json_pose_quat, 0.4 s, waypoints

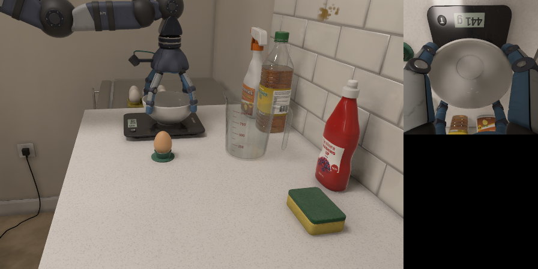R 567 36 988, 0 0 -100, 71 71 0, 146, tips 0 -86 146, 82 -1 146, 1 77 147, -81 -2 146. Base. Camera 459 -841 1281, 21 89 -41, 98 -21 4
{"arm": {"position": [0.567, 0.036, 0.988], "rotation": [0.001, -0.382, -0.924, 0.000], "gripper": 0.146, "thumb": [0.000, -0.086, 0.146], "index": [0.082, -0.001, 0.146], "middle": [0.001, 0.077, 0.147], "ring": [-0.081, -0.002, 0.146]}, "base": [0.000, 0.000, 0.000]}

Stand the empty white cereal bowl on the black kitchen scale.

{"arm": {"rotation": [0.000, -0.382, -0.924, -0.001], "gripper": 0.150, "thumb": [0.000, -0.093, 0.143], "index": [0.091, 0.000, 0.145], "middle": [0.000, 0.091, 0.144], "ring": [-0.092, 0.000, 0.145]}}
